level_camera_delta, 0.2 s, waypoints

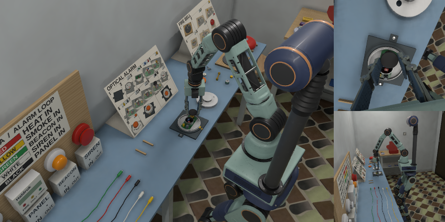R 127 1166 1150, 1 100 0, 100 -1 0, 43. Base. Camera 2046, 0 71 70, 100 1 0

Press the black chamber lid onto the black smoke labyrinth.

R487505480500502500491 B500500500
